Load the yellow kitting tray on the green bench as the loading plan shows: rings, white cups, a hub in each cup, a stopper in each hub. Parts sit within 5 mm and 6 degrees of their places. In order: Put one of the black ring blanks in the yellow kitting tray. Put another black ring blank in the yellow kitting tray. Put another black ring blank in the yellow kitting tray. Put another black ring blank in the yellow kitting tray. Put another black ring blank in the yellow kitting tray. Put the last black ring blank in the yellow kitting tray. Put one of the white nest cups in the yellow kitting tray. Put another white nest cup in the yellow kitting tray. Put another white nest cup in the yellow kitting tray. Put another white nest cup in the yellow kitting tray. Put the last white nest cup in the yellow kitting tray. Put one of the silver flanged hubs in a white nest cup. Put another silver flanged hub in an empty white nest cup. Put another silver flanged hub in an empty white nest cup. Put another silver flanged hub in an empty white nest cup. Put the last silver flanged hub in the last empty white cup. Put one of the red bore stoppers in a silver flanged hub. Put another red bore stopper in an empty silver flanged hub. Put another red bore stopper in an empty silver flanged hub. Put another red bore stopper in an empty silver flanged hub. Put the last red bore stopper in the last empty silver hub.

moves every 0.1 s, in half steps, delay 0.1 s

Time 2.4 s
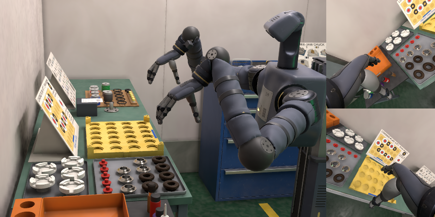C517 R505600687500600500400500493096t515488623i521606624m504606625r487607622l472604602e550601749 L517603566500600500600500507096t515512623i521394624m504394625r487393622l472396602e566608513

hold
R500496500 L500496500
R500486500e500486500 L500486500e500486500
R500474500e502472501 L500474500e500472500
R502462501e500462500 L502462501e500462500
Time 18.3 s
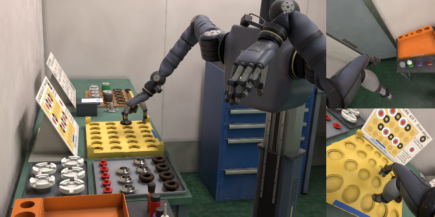C517 R474656719500600500403500475064t514507624i524587625m506586626r490540565l479539559e544545737 L553565501500600500576500565096t515512623i521394624m504394625r487393622l472396602e624570489

R538494401498474499500
R538494401498474499500
R539496404498474499500e437474479
R539498404500474500500e430480476
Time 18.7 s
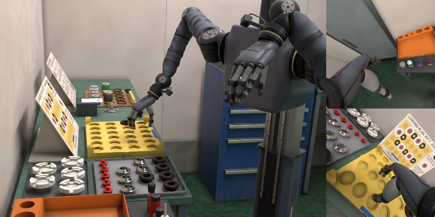C517 R483654698500600500410500456064t514507624i524587625m506586626r490540566l479539559e534537734 L553565501500600500576500565096t515512623i521394624m504394625r487393622l472396602e624570489

R538500401500472500500e433498475
R538500401498474499500
R539502404498474499500
R541506404500474500500
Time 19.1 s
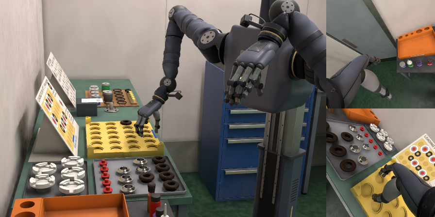C517 R491654676500600500420500439064t514507624i524587625m506586626r490540566l479539559e519535729 L553565501500600500576500565096t515512623i521394624m504394625r487393622l472396602e624571489

R541510404500474500500
R537516409500476500500
R531524420500478500500
R521532442500484500500
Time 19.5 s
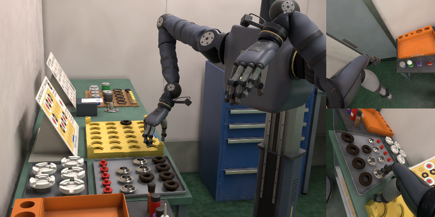C517 R500657656500600500433500425064t514507624i524587625m506586626r490540566l479539559e507545724 L553565501500600500576500565096t515512623i521394624m504394625r487393622l472396602e624571489

R514536467500490500500
R508524486
hold
hold
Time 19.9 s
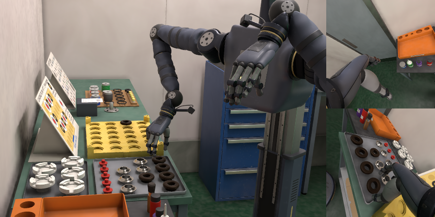C517 R502663649500600500438500421064t514507624i524587625m506586626r490540566l479539559e500555720 L553565501500600500576500565096t515512623i521394624m504394625r487393622l472396602e624571489

hold
R501516498
R501534498
R500536500
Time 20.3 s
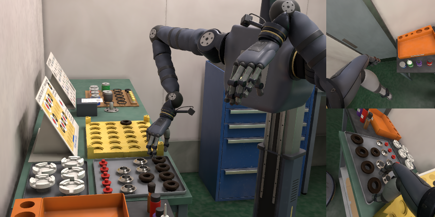C517 R503666649500600500438500421064t514507624i524587625m506586626r490540566l479539559e499557720 L553565501500600500576500565096t515512623i521394624m504394625r487393622l472396602e624571489

R498530499t501504500i500496500m500496500
R500518500t501512500i500488500m500488500
R502506501t500501500i500499500m500499500
Rt500504500i500499500m500500499r500500499
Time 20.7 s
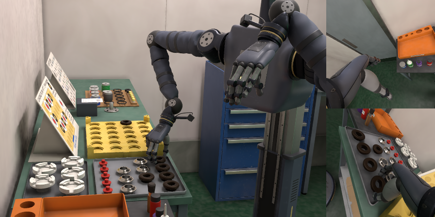C517 R502671649500600500438500421054t515512625i524580625m506581626r490540566l479539559e497562717 L553565501500600500576500565096t515512623i521394624m504394625r487393622l472396602e624571489

Rt500509499i500498499m500497498r500500497l500500497
R500502500t501514499i499494500m500494499l501500497
Rr500500497
Rt501515498i499492500m500492499r500500497l501501498
